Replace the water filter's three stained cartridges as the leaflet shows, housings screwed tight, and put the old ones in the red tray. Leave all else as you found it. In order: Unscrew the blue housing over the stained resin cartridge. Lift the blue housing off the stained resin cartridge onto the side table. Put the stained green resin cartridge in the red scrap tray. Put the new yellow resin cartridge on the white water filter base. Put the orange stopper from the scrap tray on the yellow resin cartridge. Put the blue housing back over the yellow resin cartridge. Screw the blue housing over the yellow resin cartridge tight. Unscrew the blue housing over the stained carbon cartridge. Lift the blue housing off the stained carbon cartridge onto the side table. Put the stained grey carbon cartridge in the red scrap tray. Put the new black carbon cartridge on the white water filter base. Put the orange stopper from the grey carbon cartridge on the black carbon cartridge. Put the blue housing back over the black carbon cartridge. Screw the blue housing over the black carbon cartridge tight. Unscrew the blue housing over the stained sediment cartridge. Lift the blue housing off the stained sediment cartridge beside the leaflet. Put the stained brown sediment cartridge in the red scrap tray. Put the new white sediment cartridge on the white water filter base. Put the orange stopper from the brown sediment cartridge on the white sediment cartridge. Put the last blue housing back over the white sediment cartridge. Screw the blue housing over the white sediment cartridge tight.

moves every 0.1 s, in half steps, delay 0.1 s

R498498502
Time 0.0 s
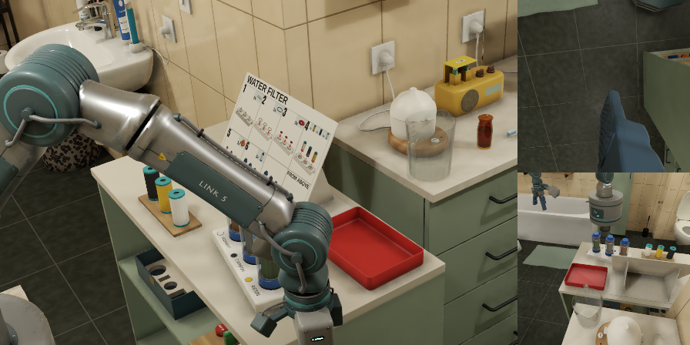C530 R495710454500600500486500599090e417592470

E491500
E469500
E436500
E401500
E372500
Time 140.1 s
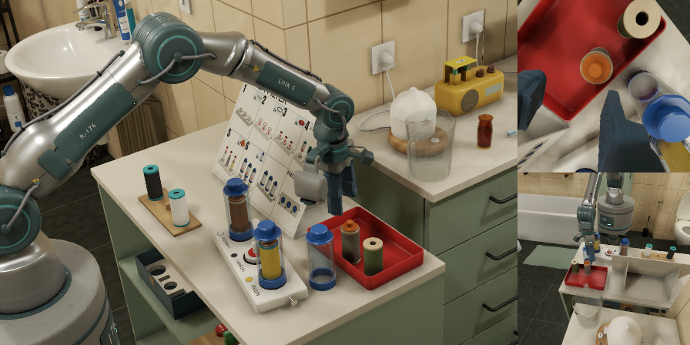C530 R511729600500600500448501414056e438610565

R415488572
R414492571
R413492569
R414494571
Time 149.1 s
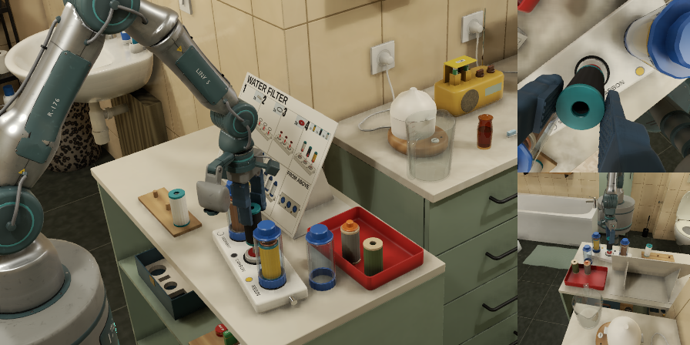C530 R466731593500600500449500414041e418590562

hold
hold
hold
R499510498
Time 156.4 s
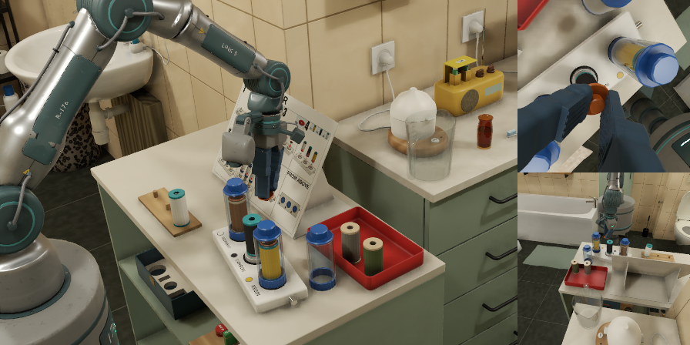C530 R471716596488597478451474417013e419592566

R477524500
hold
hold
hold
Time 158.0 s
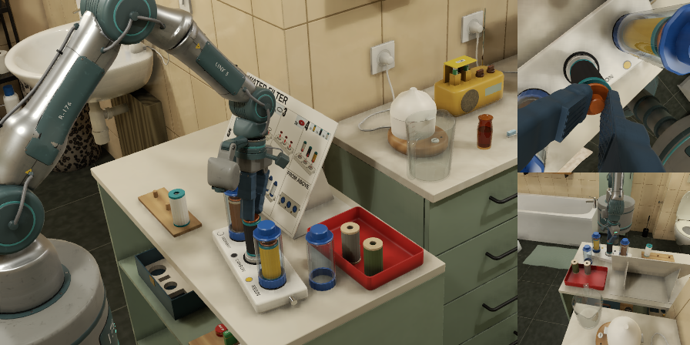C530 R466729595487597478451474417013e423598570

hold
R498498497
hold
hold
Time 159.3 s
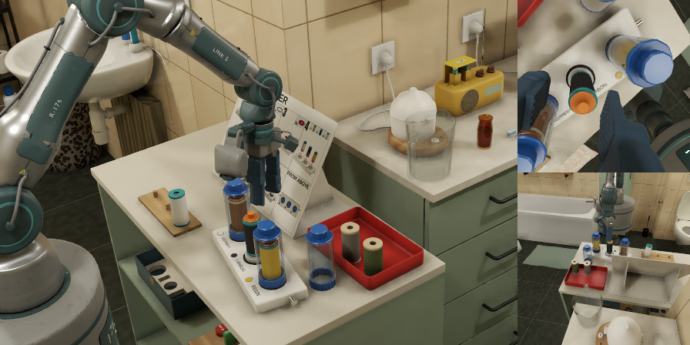C530 R478716589492599487450484415052e421591560

R592498443514500492500
R592504443513500490500
R584508446513500490500
R564518459511500491500
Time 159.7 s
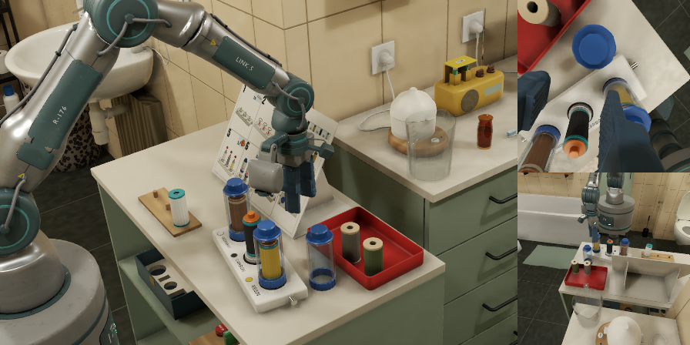C530 R496718578497600496449495414052e429594552

R540524474508500493500
R516520488504500495500
hold
hold
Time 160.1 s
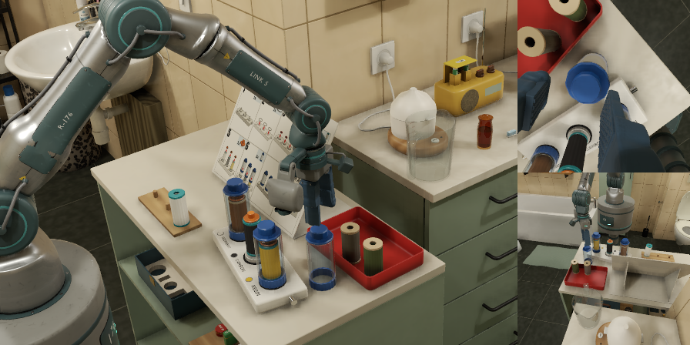C530 R502721575500600500449500414052e432596550

hold
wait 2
R498498501
hold
hold
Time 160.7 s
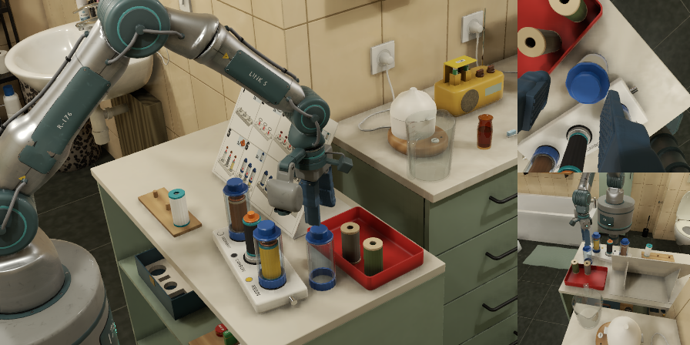C530 R502721575500600500449500414052e432596550

hold
R497516499
R497536499
R497546499
R497538499
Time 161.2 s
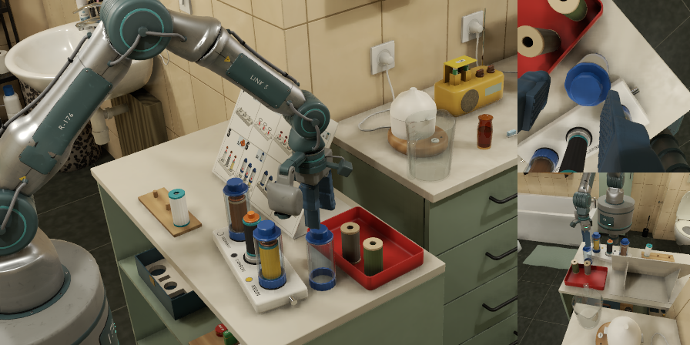C530 R502726575500600500449500414052e435599551

R497526502
R498516504
R498506504
hold
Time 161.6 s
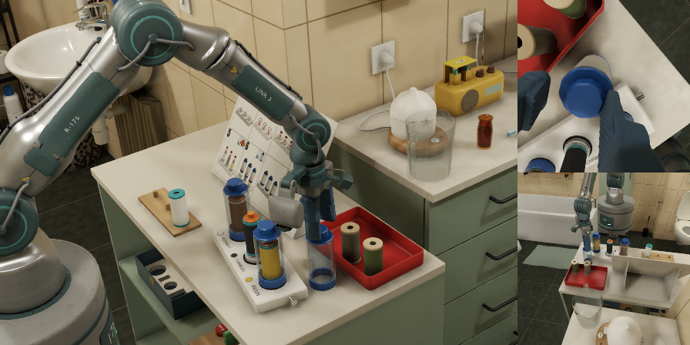C530 R502732576500600500449500414052e436601552

hold
R499498498500500500460
R499498498500500500460
R499498498500500500460
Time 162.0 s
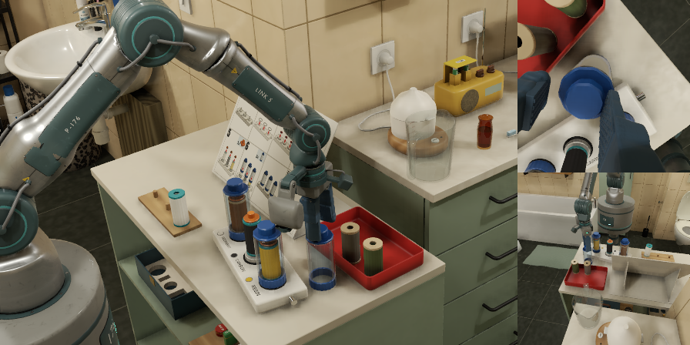C530 R502732576500600500449500414046e436602552

R497496499500500500460
R497496499500500500490
R497496499500500500490
R499496498500500500490
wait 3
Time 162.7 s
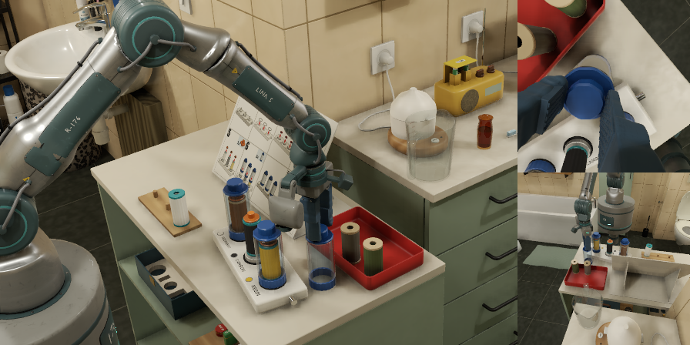C530 R502732576500600500449500414037e437602552

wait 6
R497468502
R492440510
R481414527
R473408544
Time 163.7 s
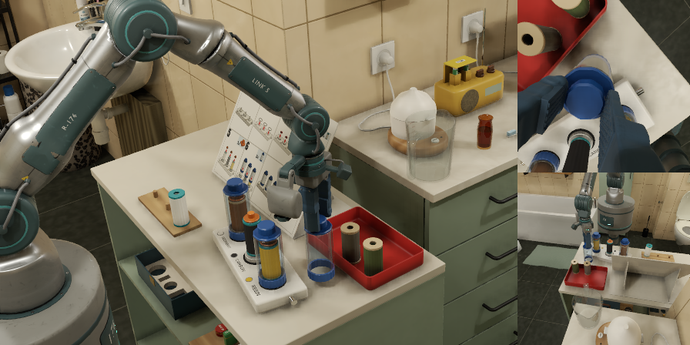C530 R500722578500600500449500414037e432596552

R465406555500498500500
R460410558500490500500
R452412549503468501500
R445410537503446501500
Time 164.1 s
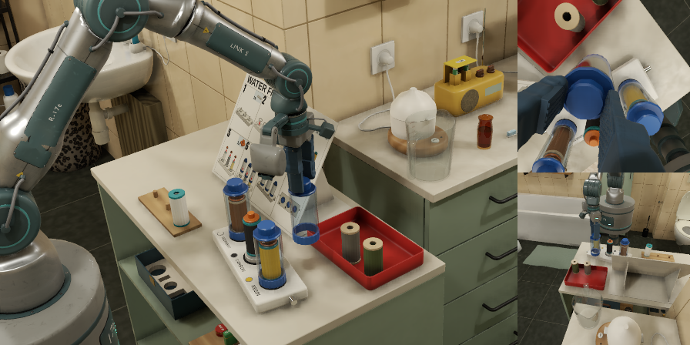C530 R492704590500600500457500410037e420588554

R436412524501428502500
R429416514500420500500
R425424503500424500500
R426434496500434500500
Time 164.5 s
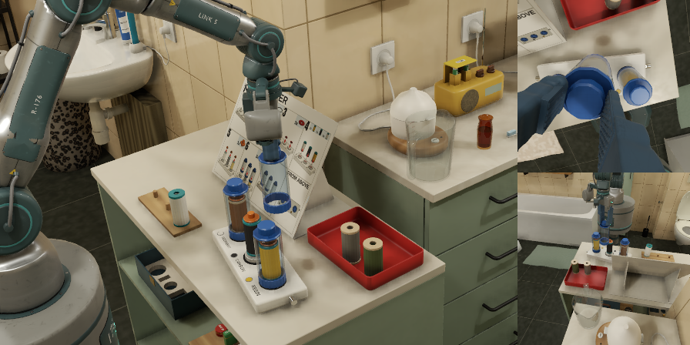C530 R479688594501600500509500400037e406578551

R440466493500450502500
R460498498500466502500
R480512498499482502500
R492504499
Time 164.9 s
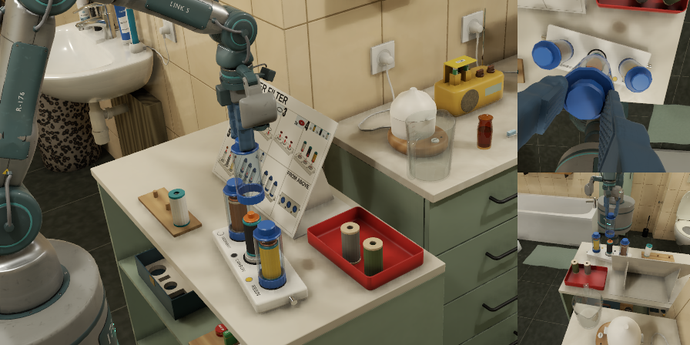C530 R470685593500600500535500406037e399575548

R497496497502500501500
hold
hold
R497524501
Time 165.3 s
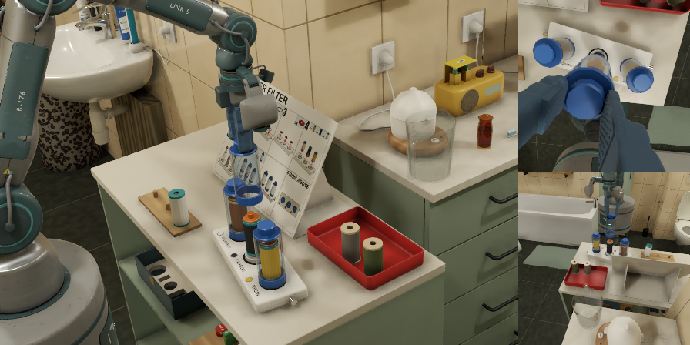C530 R470685593500600500535500406037e399575548

R496550500
R496572500
R497576497501500498500
R497580497
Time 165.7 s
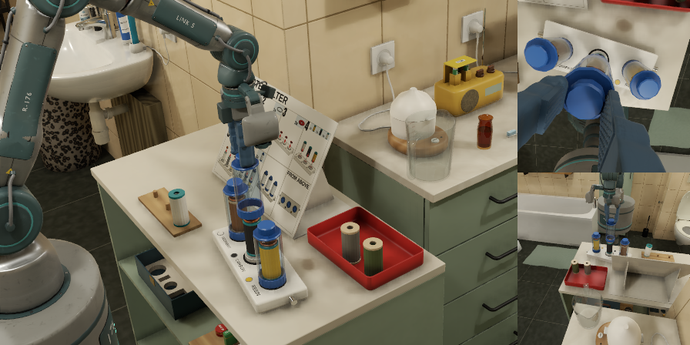C530 R470698594500600500535500406037e405578552

R496582499
R497578501
R496572500
R498554499
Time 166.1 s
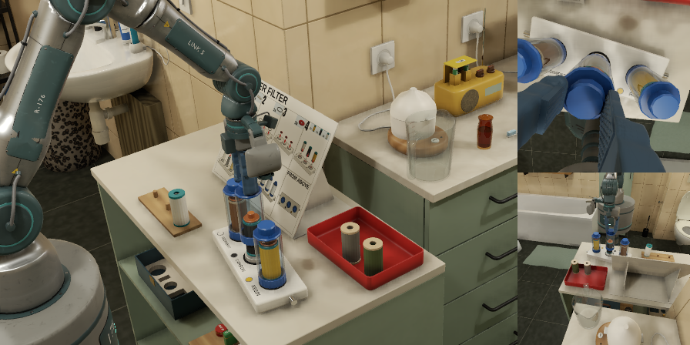C530 R469715594500600500535500406037e412584557

R498538499
R499524497
R498516495
R500508496
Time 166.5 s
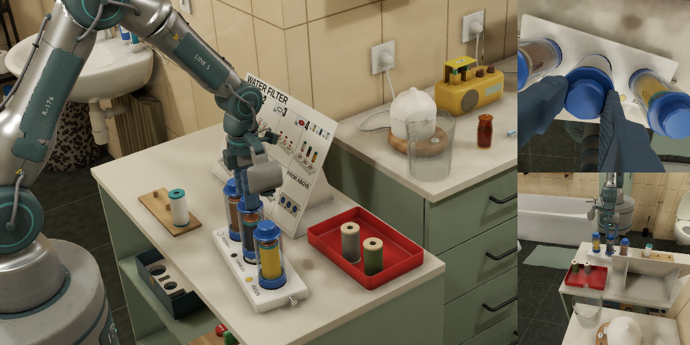C530 R470721594500600501535500406037e415586559

R498506495
hold
hold
R493506495500536500500
R487506495499574502500
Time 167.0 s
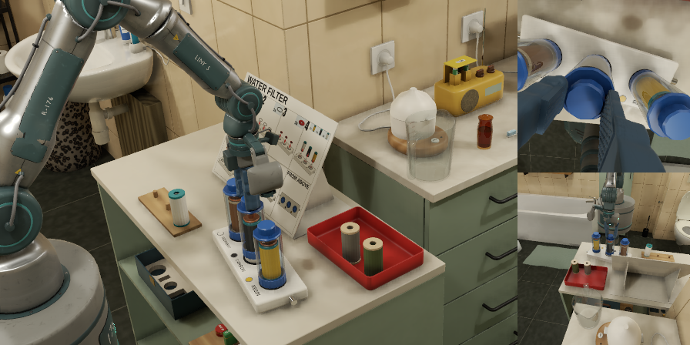C530 R470721594500600501533501406037e415586559

R480504496499604502500
R476504501500616502500
R483498511500622500500
R483498513500624500500
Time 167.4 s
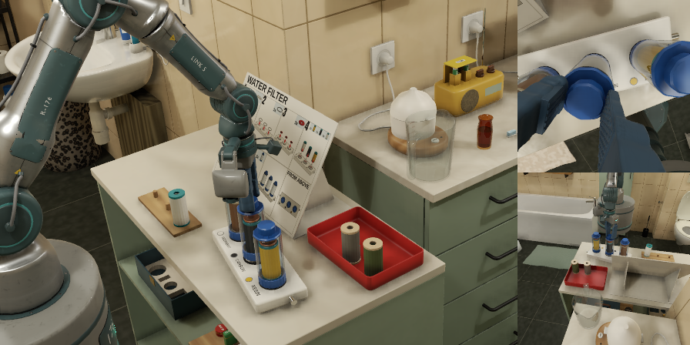C530 R466722594500600500461500408037e414585559

R486498517501624502500
R489496518503624500500
R493496520503622500500
R498496521503622499500
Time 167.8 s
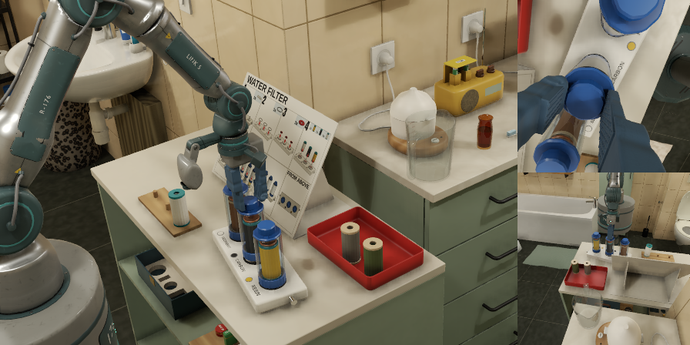C530 R464722597500600499404500471037e412586561

R502496521502622498500
R505496520504624498500
R508496517503624497500
R512496514504622498500
